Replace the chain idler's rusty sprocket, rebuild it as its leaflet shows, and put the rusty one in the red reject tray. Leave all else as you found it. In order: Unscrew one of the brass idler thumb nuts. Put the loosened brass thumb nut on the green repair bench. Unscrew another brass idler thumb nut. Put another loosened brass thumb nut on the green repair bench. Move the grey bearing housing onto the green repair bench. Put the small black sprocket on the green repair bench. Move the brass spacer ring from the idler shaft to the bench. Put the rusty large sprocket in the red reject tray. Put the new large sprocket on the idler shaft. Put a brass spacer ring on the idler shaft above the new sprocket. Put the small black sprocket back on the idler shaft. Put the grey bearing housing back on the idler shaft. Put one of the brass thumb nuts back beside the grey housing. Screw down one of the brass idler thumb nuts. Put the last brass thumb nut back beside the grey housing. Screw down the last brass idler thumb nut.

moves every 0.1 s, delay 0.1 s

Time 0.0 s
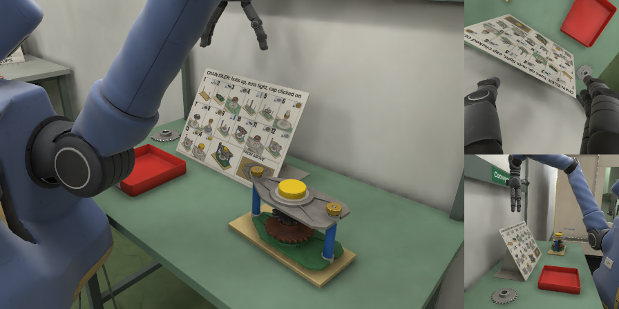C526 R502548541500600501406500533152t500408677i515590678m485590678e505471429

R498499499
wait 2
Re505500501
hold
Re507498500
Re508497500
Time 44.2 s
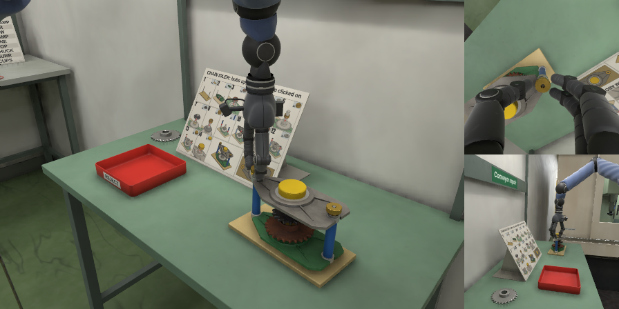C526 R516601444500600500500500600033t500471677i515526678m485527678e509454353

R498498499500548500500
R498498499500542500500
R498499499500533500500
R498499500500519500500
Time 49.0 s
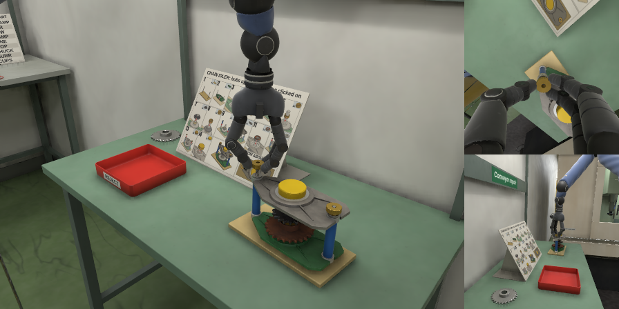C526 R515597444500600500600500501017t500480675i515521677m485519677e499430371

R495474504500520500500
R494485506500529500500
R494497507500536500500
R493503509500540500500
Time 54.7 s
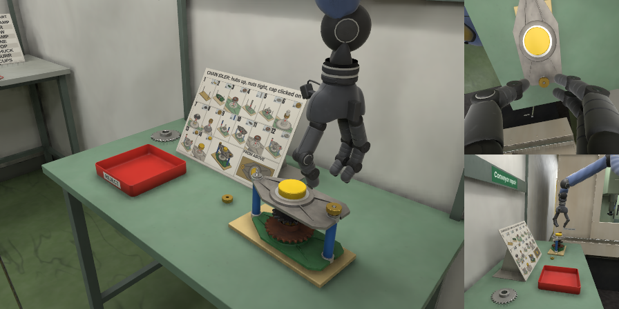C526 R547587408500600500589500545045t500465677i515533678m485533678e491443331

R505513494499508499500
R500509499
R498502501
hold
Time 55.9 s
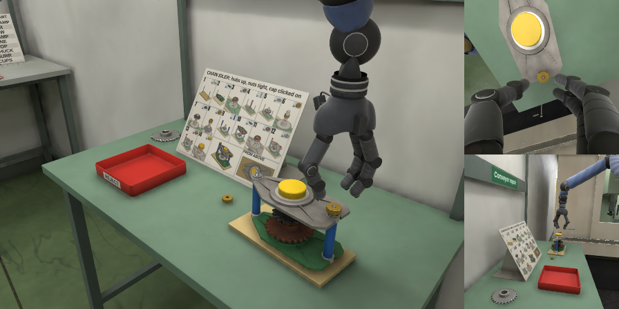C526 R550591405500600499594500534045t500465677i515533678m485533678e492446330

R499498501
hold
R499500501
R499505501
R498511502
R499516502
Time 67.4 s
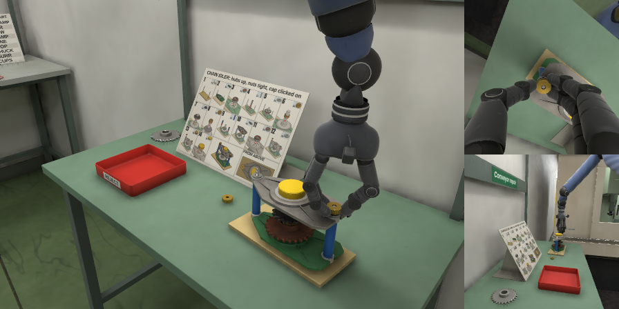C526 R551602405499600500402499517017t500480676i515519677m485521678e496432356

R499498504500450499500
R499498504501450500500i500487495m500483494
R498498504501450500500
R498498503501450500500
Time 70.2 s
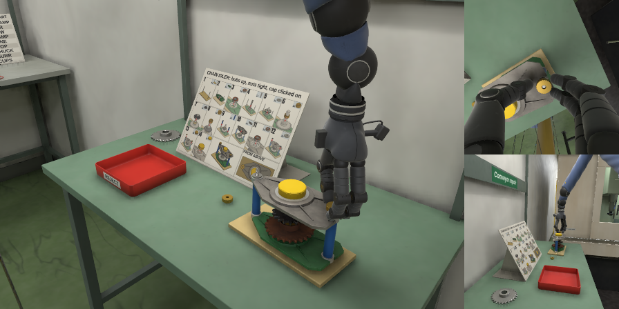C526 R550602407500600500505500400032t500472677i515526678m485528678e493420383

R500499499499551500500i500501500
R500499499499551500500
R500499498500551500500
R499499498500551500500
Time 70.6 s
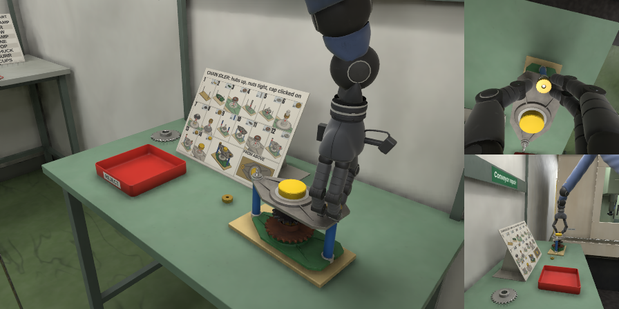C526 R550602406499600500434500425032t500472677i515526678m485527678e494424371

R499498499500551500500
R500498499499551500500
R500498499499551500500
R499499499500551500500
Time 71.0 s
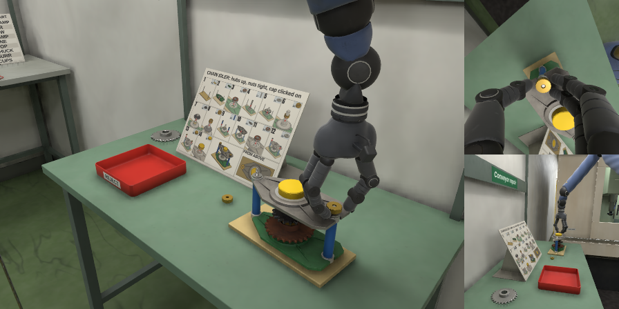C526 R551602406500600500400500493032t500472677i515527678m485527678e495429361

R498499499500550500500
R498499499499549500500
R499499499499549500500
R499498499500549500500
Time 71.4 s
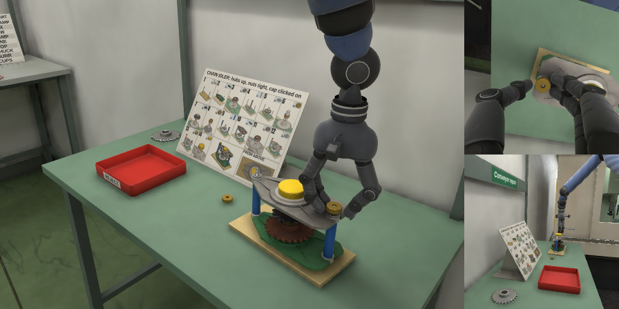C526 R551602406500600500423500563032t500472677i515527678m485527678e495434351

R498498499500548500500
R498499499500549500500
R498499500500549500500
R498499501500548500500
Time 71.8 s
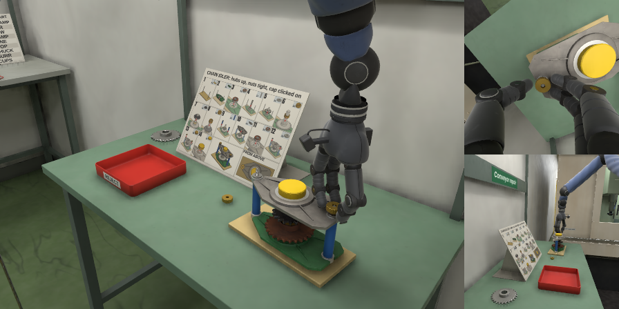C526 R551602405500600501485500599032t500472677i515527678m485527678e496440343

R498498501500549500500
R498498501500549500500
R498499500500548501500
R498499501500549501500
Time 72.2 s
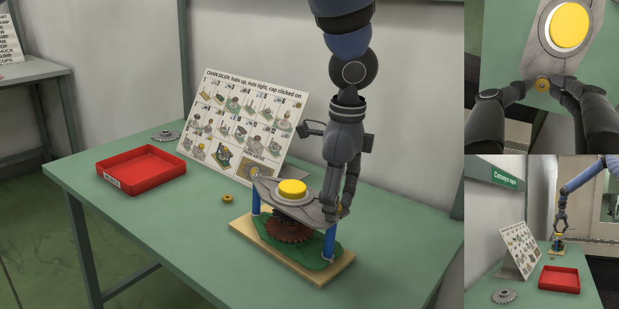C526 R550602405501600500556499583032t500472677i515527678m485527678e496446336

R498499501499544500500
R498499501499535500500
R498498501500524500500
R499498501500511500500
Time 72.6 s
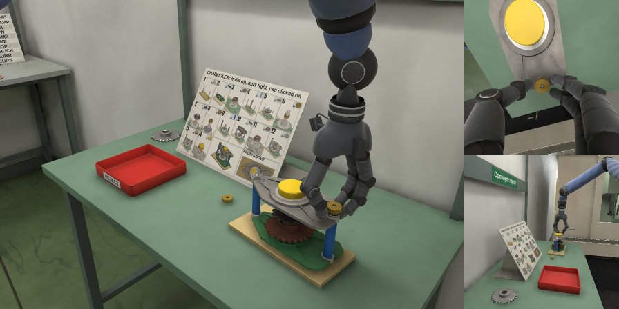C526 R550602406500600500593500537032t500472677i515527678m485527678e497452332

hold
R499499500
hold
hold
R498498500500498500500t500503500i500497500m500496500
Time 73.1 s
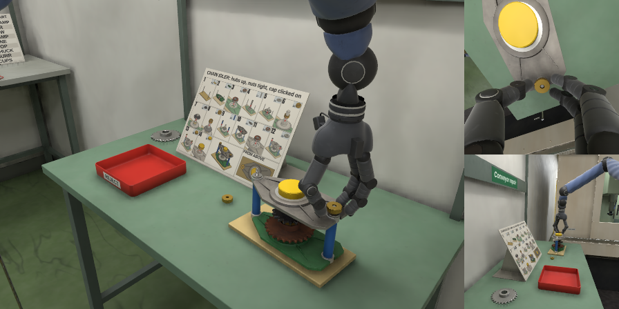C526 R550602406500600500595500532032t500472677i515527678m485527678e497452331

R498498500500496500500t500512500i500489500m500488500
R498498500500490500500i500489500
R499499500500481500500t500503499i500498500m500497499
R500499500500469500500t500508495i500495497m500493496
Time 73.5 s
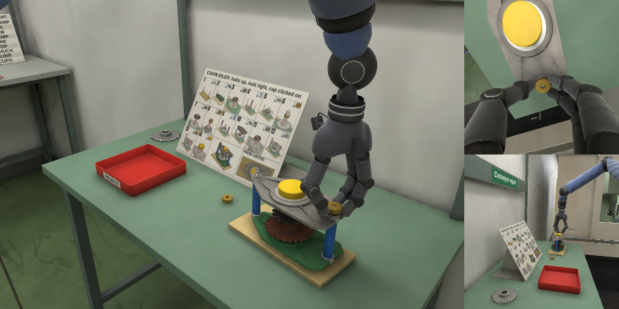C526 R550601405500600500592500539020t500478677i515521679m485520679e497451332

R500499500500458499500t500516492i500489495m500487494
R500499499500452499500t500520491i500486494m500485494
R500498499500451500500t500519492
R501498499500450500500t500519492i500486495m500485494
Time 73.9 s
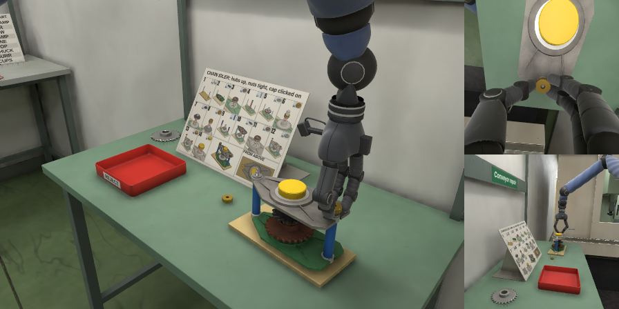C526 R550602405500600500555500583018t500479676i515520677m485519677e496446336

R501498500500450500500
R501498500500450500500e503492516
R501498500500450500500
R501498500500450500500
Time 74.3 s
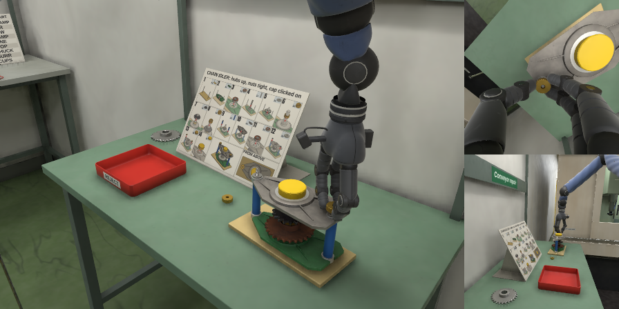C526 R550602405500600500483500599018t500479676i515520677m485519677e496440343

R501498500500450500500
R501498501500450500500
R501497501501450500500
R500497501501451499500
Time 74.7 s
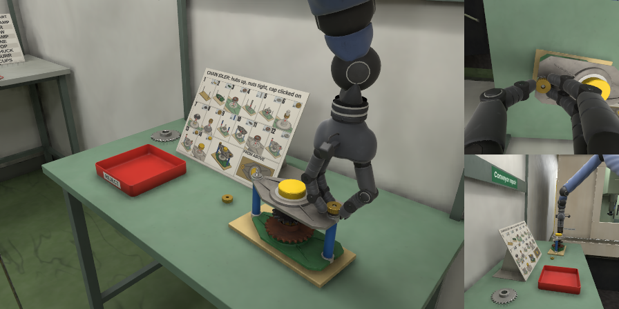C526 R551602406500600500420500560018t500479675i515520677m485519677e496435351

R500497501500450499500
R500497501500450500500
R500497502500450500500
R499497501501450499500
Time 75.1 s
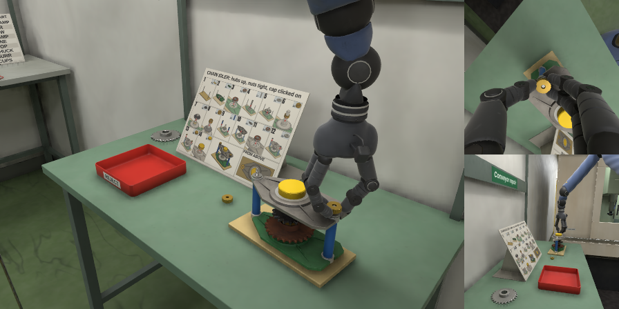C526 R551602406499600500401499489018t500480675i515520677m485520677e495429360

R499497501501450499500
R499497501500450500500
R498497501500451500500
R498497501501450500500
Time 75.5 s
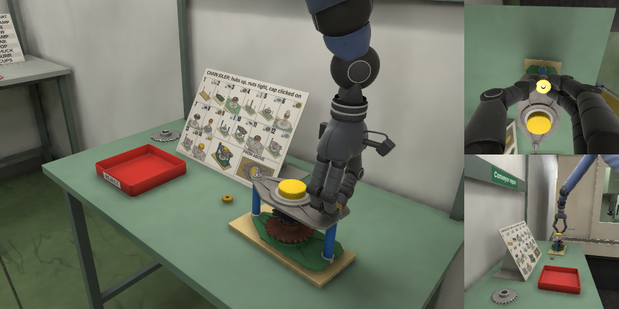C526 R550602406499600500435499424018t500480675i515520677m485520677e494424371

R498497501501450500500
R497497500501450500500
R497497500501450499500
R497497500500450499500
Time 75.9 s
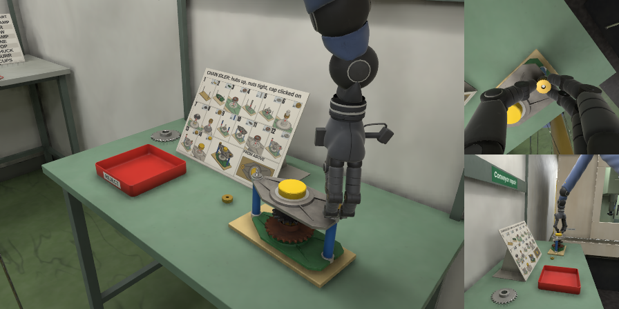C526 R550602406499600500505500400017t500480675i515520677m485520677e493421381

R498497500500450500500
R498497499500450501500
R498497499501456500500
R498497499501466500500
